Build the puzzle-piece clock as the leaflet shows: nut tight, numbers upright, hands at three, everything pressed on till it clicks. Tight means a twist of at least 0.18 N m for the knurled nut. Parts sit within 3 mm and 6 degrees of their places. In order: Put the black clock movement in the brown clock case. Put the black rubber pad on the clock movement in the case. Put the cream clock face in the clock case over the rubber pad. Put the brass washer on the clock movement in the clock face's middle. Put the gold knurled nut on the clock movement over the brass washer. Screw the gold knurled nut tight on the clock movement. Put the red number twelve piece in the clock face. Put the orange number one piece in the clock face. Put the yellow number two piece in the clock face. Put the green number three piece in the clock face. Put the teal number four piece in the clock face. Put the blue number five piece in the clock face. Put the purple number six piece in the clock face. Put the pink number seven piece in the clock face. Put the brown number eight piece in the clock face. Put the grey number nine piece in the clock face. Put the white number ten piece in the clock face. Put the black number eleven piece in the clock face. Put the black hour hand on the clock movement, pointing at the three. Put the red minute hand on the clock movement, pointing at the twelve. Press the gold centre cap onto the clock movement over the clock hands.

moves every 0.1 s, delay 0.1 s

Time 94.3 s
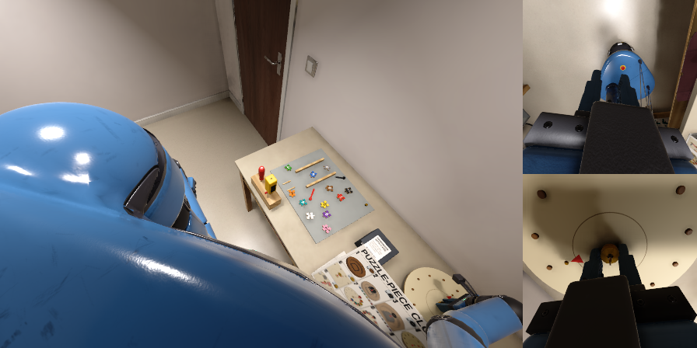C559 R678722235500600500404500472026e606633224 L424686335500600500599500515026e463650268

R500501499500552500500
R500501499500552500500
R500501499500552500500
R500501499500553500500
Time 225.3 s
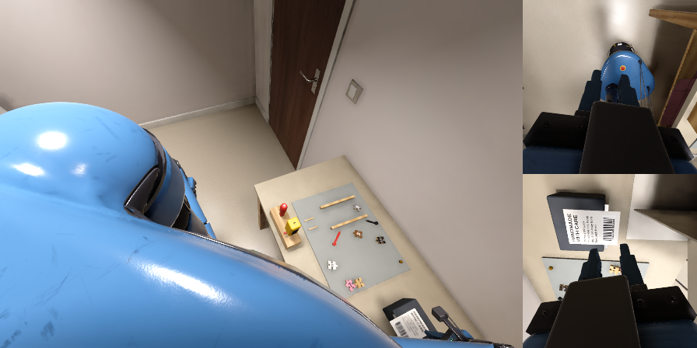C559 R625685213500600501413500451029e549650216 L424686335500600500599500515026e463650268

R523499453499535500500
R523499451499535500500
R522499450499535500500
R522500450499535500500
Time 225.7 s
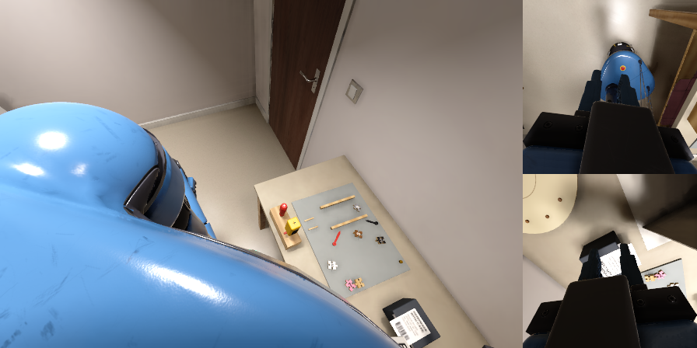C559 R635685192499600501400499502029e562650213 L424686335500600500599500515026e463650268

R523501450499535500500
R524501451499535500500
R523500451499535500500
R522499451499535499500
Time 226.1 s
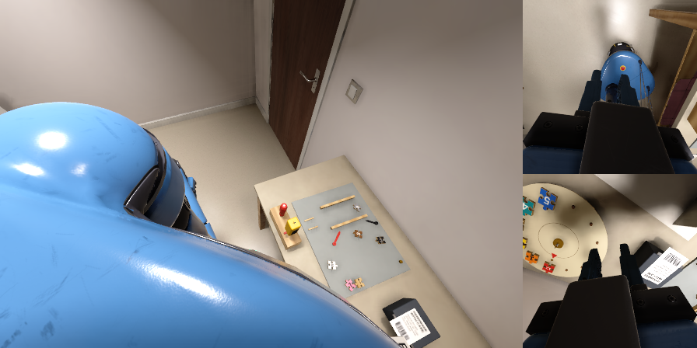C559 R645685171499600501415499553029e576646204 L424686335500600500599500515026e463650268

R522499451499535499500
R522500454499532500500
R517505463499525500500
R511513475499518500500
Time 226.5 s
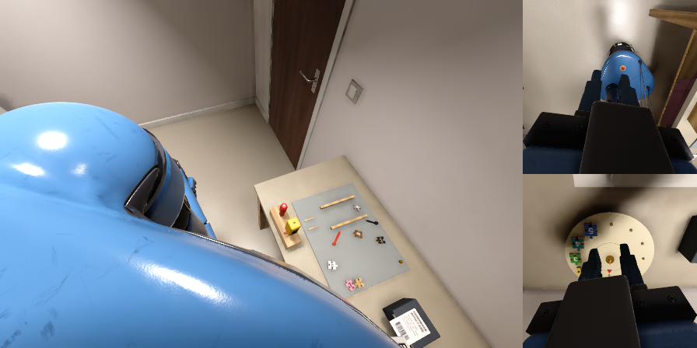C559 R654685149500600501453499588029e589639192 L424686335500600500599500515026e463650268

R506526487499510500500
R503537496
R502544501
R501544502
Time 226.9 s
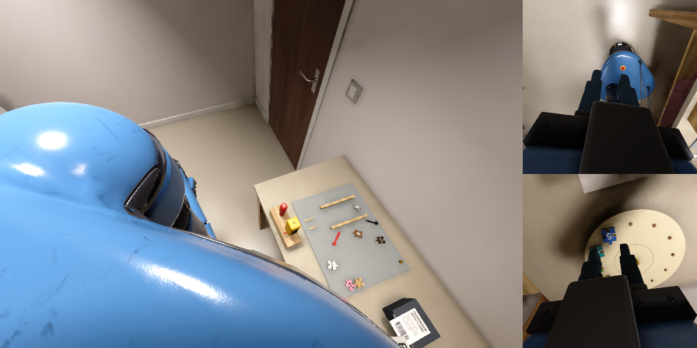C559 R657696142499600501469499595029e592636188 L424686335500600500599500515026e463650268

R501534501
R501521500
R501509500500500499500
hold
